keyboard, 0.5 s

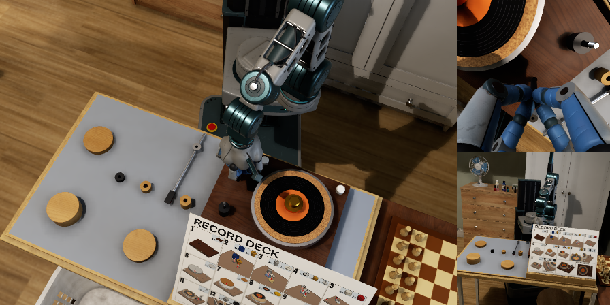R 44 1155 538, 0 100 0, -92 0 38, 16, tips 0 -16 157, 11 0 157, 0 18 157, -11 0 157. Base. Camera 2053, 1 89 45, 100 -1 0

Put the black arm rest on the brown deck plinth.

> f7 x15
